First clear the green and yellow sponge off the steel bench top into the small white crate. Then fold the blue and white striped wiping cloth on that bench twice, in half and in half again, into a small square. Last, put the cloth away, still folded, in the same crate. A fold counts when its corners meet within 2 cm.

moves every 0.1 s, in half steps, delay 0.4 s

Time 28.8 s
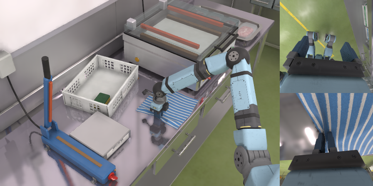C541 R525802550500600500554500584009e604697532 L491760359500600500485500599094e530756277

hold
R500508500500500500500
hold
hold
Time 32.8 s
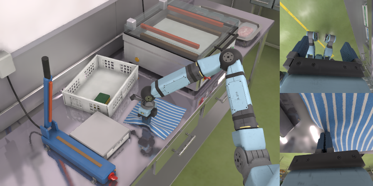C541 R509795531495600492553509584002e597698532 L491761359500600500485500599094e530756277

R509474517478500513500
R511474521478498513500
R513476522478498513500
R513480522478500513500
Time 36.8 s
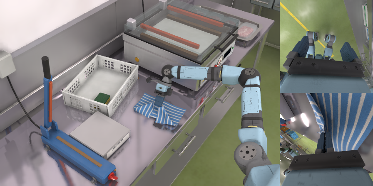C541 R525791559472583451541556572002e630735547 L491761359500600500485500599094e530756277

R497510493510500494500
R497512493511500493500e495500501
R495514492511500493500
R495512492513500494500
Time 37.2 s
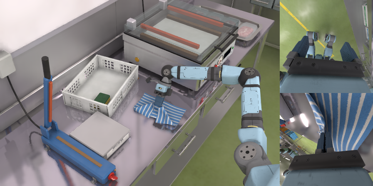C541 R524792559473584453542554573002e629735547 L491761359500600500485500599094e530756277

R494510490513500494500
R493508489511500493500
R491508488511500493500
R493508489511500493500
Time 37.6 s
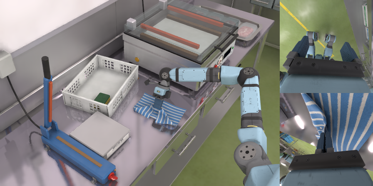C541 R523795557477589460544546577002e628735547 L491760359500600500485500599094e530756277

R494504490510500494500
R496502491508500495500
hold
hold
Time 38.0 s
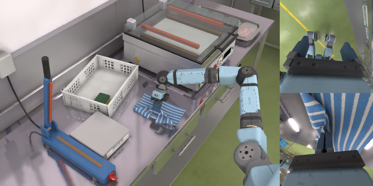C541 R522797555482593469546536581002e626733547 L491761359500600500485500599094e530756277

hold
R500500500500500500514
R500500500500500500509
hold
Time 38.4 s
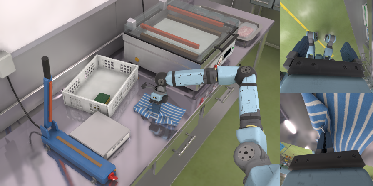C541 R521797553484595473547531582002e625733547 L491761359500600500485500599094e530756277

hold
hold
hold
hold
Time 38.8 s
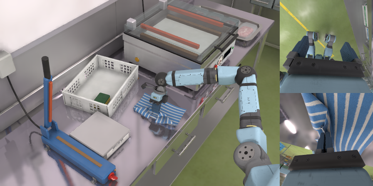C541 R521797553484595473547531582002e625733547 L491761359500600500485500599094e530756277

hold
hold
hold
R500500500500500500511
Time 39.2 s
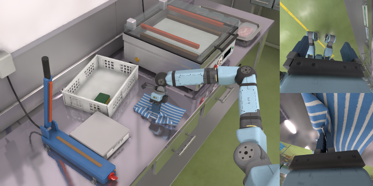C541 R521797553484595473547531582012e625733547 L491761359500600500485500599094e530756277

hold
hold
hold
hold
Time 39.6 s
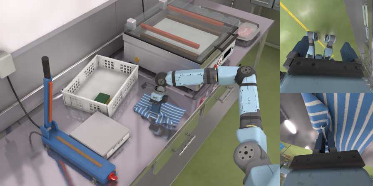C541 R521797553484595473547531582011e625733547 L491761359500600500485500599094e530756277

hold
hold
hold
hold
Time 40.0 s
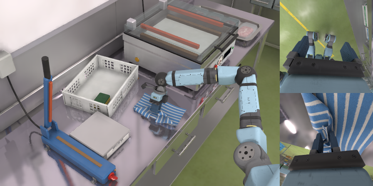C541 R521797553484595473547531582022e625733547 L491761359500600500485500599094e530756277

hold
R502490501501502498505
R501478503502506497506
R501468503506510494500
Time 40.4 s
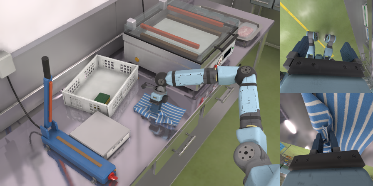C541 R521797553484595473547531582022e625733547 L491761359500600500485500599094e530756277

R501466503507512492503
R502476501505520491500
R501486498502530492503
R500490496502534492500
